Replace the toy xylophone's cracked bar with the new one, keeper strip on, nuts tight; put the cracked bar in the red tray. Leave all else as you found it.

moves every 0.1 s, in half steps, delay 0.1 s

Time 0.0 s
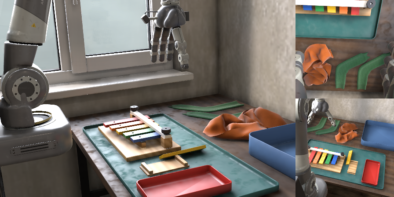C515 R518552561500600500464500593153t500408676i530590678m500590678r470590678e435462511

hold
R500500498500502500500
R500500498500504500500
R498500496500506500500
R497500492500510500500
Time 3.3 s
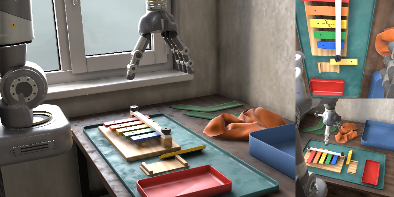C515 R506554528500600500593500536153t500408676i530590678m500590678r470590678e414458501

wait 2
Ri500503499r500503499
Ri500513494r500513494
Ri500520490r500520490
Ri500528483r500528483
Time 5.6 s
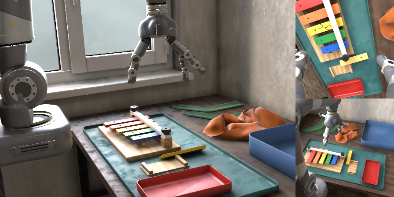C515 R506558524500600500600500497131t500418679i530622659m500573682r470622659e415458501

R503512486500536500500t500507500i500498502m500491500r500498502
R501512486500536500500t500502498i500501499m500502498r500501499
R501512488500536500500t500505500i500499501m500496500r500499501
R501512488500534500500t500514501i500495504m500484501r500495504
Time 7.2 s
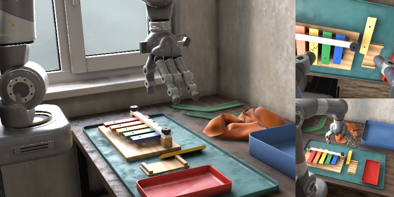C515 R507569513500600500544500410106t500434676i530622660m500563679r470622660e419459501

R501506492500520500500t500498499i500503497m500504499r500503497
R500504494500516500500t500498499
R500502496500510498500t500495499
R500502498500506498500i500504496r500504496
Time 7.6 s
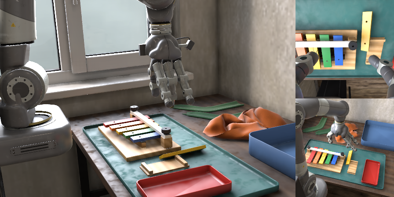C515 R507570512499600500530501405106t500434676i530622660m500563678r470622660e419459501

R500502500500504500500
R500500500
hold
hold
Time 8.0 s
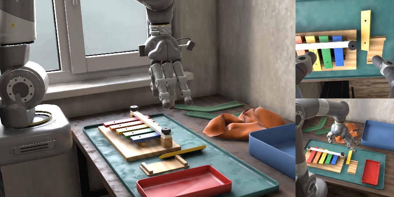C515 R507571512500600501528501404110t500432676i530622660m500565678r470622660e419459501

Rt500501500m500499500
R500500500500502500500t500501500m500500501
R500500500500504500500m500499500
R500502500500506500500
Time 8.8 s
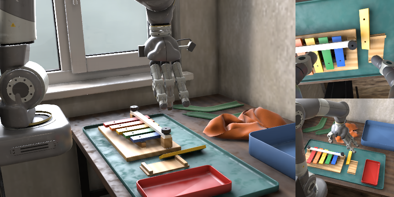C515 R507572512500600501518501402103t500435676i530621660m500561678r470621660e419459501

R500508496500526500500t500513500i500499500m500481499r500499500
R502508496500530500500t500499500i500504496m500498500r500504496
R502508496500532500500t500507500i500503498m500490499r500502498
R500510496500534500500t500498500i500509492m500508500r500509492
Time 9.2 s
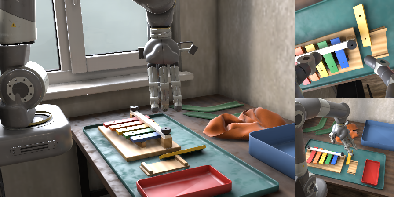C515 R507573511500600501497501400087t500441676i530618663m500551678r470618663e421459501

R498510494500534500500t500501500i500506495m500504500r500507494
R500510494500534500500t500501500
R500510496500534500500t500503500m500499500
R500510496498534500500m500494500r500501499
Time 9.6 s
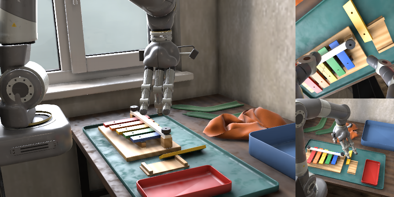C515 R507575510500600501471501404089t500442676i530625657m500554678r470624658e422459501

R500510496498534500500t500510500i500497503m500482499r500497503
R500510496500534500500t500502500i500500499m500497500r500500499
R500510496500534500500t500513499i500498502m500485498r500498502
R500510494500534498500t500502500i500502498m500505501r500503497
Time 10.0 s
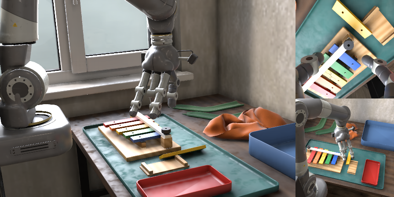C515 R507578509500600500446500416073t500448676i530623658m500544678r470622660e423459502

R500510496500534498500t500503500m500502501r500504496
R500508496500534500500m500505501
R500510496500534500500m500499500r500503497
R500510496500534500500t500505500i500502498m500491499r500502498
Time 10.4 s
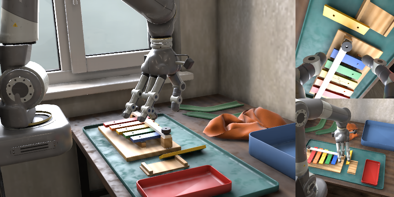C515 R507580508500600500426500433070t500452676i530622660m500545678r470621660e424459502

R500510496500532500500t500503500i500503497m500497500r500504496
R502510496500532500500t500507499i500502498m500491498r500503497
R502510496500534500500t500516497i500499501m500479495r500500499
R500510496500534500500t500502500i500504497m500498500r500505496
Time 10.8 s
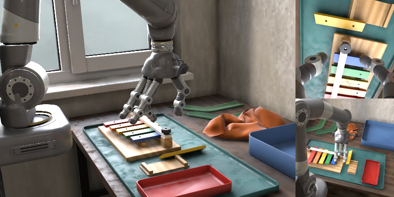C515 R508582507500600500411500454058t500456676i530621661m500537677r470620661e426459502

R500510496500532500500t500508499i500501499m500491499r500503497
R500508498500530500500t500498502i500504496m500509503r500509492
R500508498500528500500t500500501i500504496m500505502r500505496
R500506498500524500500t500499501
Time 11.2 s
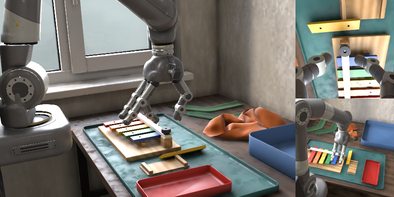C515 R508584507500600500403500477046t500463675i530620661m500531677r470621660e427460502

R502506498500520500500t500501500m500502500r500502498
R500504498500514500500
R500504500500510500500
R500502500500508500500
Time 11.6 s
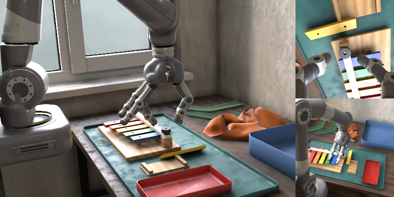C515 R508586506500600500400500491049t500463676i530621661m500535678r470624657e428460502

R500500500500506500500
hold
hold
hold
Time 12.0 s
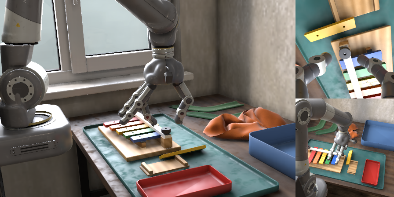C515 R508586506500600500400500495049t500463676i530621661m500535678r470625657e428460502

R500510502i500504496
R500518502t500505499i500503497m500493499r500498501
R500520500t500503500i500504496m500497500r500500499
R498520500t500506499i500503498m500491498r500498502
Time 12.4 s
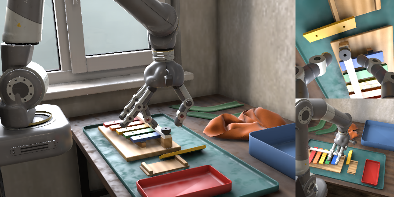C515 R508589507500600500400500494043t500465675i530620661m500531677r470623658e430460502

R498520500t500502501i500505496m500499501r500502499
R500518500t500506499i500503497m500490498r500499502
R500512500t500499500i500502498m500501501r500501499
Rt500499501i500502498m500503501
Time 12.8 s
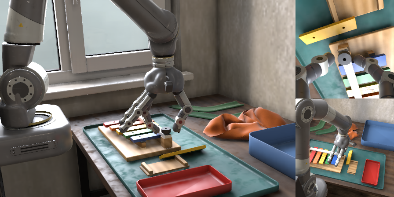C515 R508593507500600500400500494033t500469675i530621660m500525677r470623658e432461503

R500500500t500498501i500505496
Rt500503501i500503497m500497501
Rt500505500m500495500
Rt500506500m500494500
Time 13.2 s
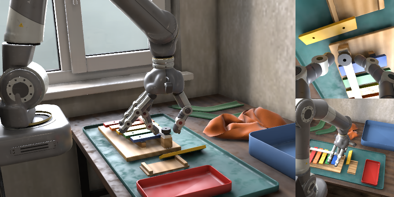C515 R508593507500600500400500494034t500470676i530624657m500527678r470625657e432461503

Rt500506500m500494500
Rt500506500m500495500
Rt500506500m500494500
Rt500501499m500498499
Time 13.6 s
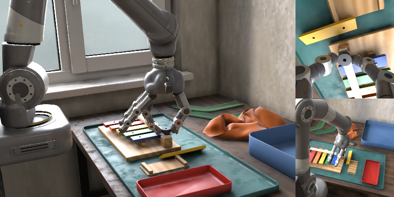C515 R508593507500600500400500494024t500475676i530624657m500522679r470625657e432461503

Rt500509496i500497503m500485494r500496503
Rt500517493i500493506m500472488r500493506
Rt500524490i500493506m500464482r500493506
Ri500492506r500492506
Ri500492506r500492506
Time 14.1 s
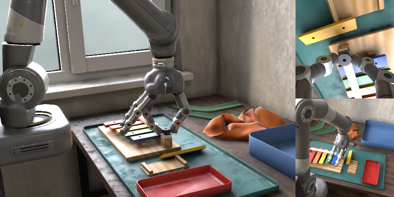C515 R508593507500600500400500494021t500476675i530618662m500520678r470618662e432461503

Ri500492506r500492506
Ri500492505r500492505
Ri500492505r500492505
R500498500500498500500i500492505r500492505
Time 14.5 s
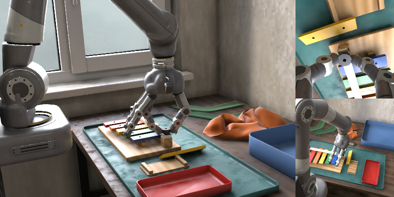C515 R508593507500600500400500494021t500477675i530610669m500520678r470610668e432461503

R502498500500484500500i500492505r500492505
R502498500500470498500r500492504
R500498500500464498500
R500498498500464500500
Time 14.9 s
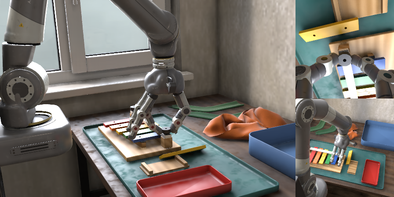C515 R508593507500600500402500479021t500477675i530600675m500520678r470599675e432461502

R500498498500464500500r500497501
R500498500500468500500
R500498500500480500500
hold
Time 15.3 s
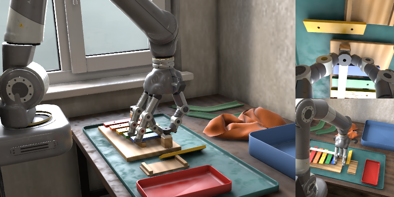C515 R508593507500600500411500455021t500477675i530599675m500520678r470595676e433461502

hold
hold
hold
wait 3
R500496500500494498500t500528487m500457476
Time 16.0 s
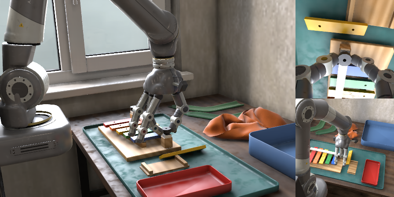C515 R508593507500600500411500454021t500477675i530599675m500520678r470595676e433461502

R500496500500488498500t500530486m500455474
R498496500500478500500
R500498500500468500500t500530485
R500498500500456500500
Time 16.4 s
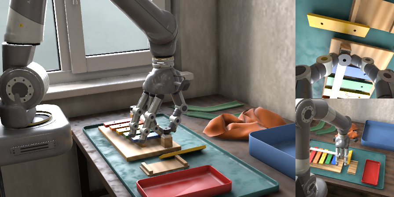C515 R508593506500600500420500440020t500477675i530599675m500520678r470595676e432461502

R498498500500446500500
R500496500500434500500
R500496500500424500500
R500496500500414500500
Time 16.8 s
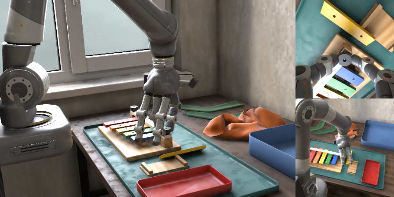C515 R508592506500600500458500409020t500477675i530599675m500520678r470595676e432461502

R500498500502406500500
R500498500502404500500
R498498500500402500500
R498498502500400500500
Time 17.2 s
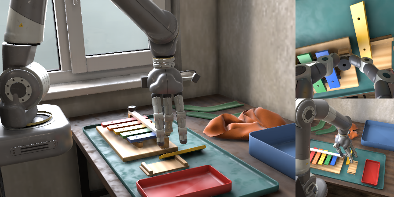C515 R508592506500600500529500404000t500487671i530599675m500503670r470595676e432460502

R498500500500400500500t500521490m500473484
R498500498500402500500t500495505i500525482m500509508r500530481
R498500498500402500500
R496502496500402502500t500497504m500506506
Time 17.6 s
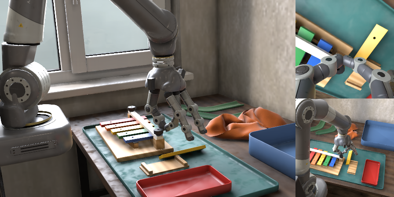C515 R508592506500600500587500451000t500485674i530617664m500508676r470617663e432460501

R498504496500404502500t500501502m500499502
R500502498500406500500t500504500
R498500498500404500500t500505500
R498500498500402500500t500504501
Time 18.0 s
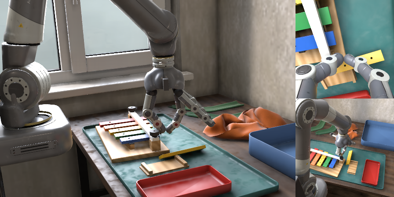C515 R508592506500600500597500522000t500488675i530624657m500508679r470625657e432460501

R498502496500402500500t500502500m500497499
R498502496500402500500t500511495i500497503m500478489r500498502
R498502498500402500500t500522487i500493506m500462476r500494505
R500500500500402500500t500528482i500493506m500454467r500490508
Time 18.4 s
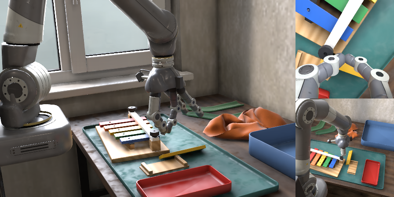C515 R508592506500600500555500583000t500490675i530622660m500507678r470623659e432460500

R500500500500404500500t500528483i500492506
R500500500500406500500i500492506r500492506
R500500498500406500500i500492506r500492505
R500500500498406500500i500492505r500492505
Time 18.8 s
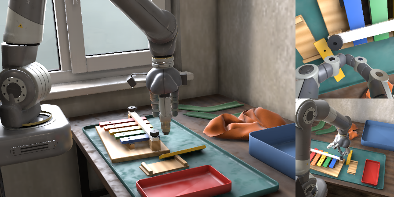C515 R508592506500600500494500600000t500491674i530613666m500507678r470613666e432460500

R500500500498410500500i500492505r500492505
R500500500500416500500i500492505r500492505
R500500500500428500500i500492505r500492505
R500500500500438500500i500493504r500493503
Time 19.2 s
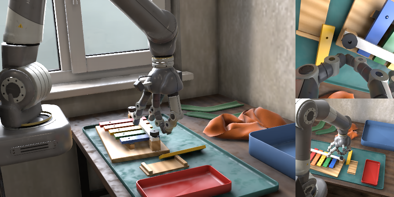C515 R508592506500600500429500570000t500491674i530603673m500507678r470602673e432460499

R500500500500450500500i500496502r500496502
R500500500500462500500r500497501
R500498500500474500500i500498500r500496501
R500498500500484500500i500498500
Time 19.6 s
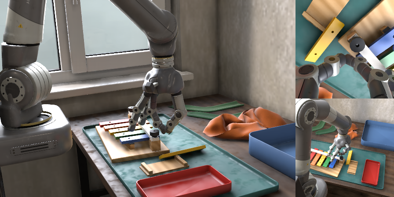C515 R508592506500600500411500545000t500491674i530598675m500507678r470596675e432460499

R500500500500492500500i500497501r500498501
Ri500498501
hold
hold
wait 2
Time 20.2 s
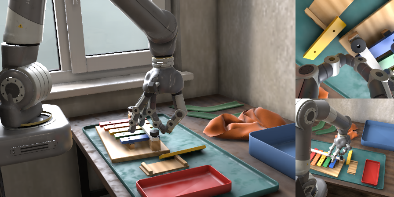C515 R508592506500600500409500542000t500491674i530595676m500507678r470594676e432460499

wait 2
R500490502t500525485i500501499m500458470r500502499
R500480502t500516492i500511494m500471483r500512494
R500474500t500498499i500523486m500497496r500520488
R502476500t500490501i500521487m500509500r500518489
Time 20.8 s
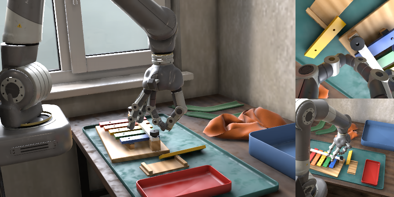C515 R508589507501600500409501542000t500490675i530605671m500507678r470605671e429460500

R502486500500504500500t500491501i500515489r500516489
R498498500500510502500t500494501i500510493m500506501r500512491
R498500500500518500500t500496501m500504501r500509493
R498500500500524500500i500505496m500503500
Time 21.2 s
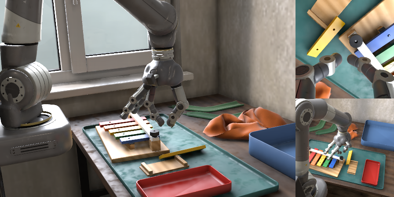C515 R508587507500600500412500547009t500483675i530622659m500515678r470621660e428460500

R498500500500534500500
R498500498500544500500t500498500m500502500r500501499
R496500498500554500500i500503497
R496500498500562500500t500498500m500502500
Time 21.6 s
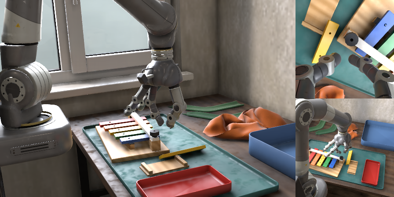C515 R508587506500600500429500570014t500481676i530621660m500518678r470624657e428460500

R498500498500570500500i500505496
R496498498500578500500t500498500m500502500
R494498498500588500500t500498500i500503498
R494500498500594500500t500497500m500502500
